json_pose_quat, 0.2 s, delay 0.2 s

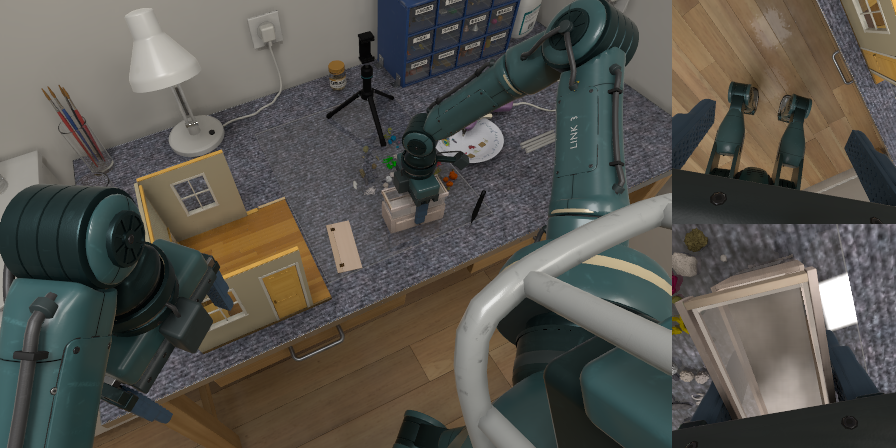R 304 -521 43, 0 1 -100, -62 78 1, 58. L 416 -7 390, 0 0 -100, 0 -100 0, 110. Camera 198 72 810, 27 -52 -81, -93 -36 -7
{"right": {"position": [0.304, -0.521, 0.043], "rotation": [0.003, -0.329, 0.944, 0.004], "gripper": 0.058}, "left": {"position": [0.416, -0.007, 0.390], "rotation": [0.000, -1.000, 0.000, 0.000], "gripper": 0.110}}

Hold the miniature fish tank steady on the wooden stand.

{"right": {"position": [0.302, -0.514, 0.045], "rotation": [0.003, -0.333, 0.943, 0.004], "gripper": 0.049}}
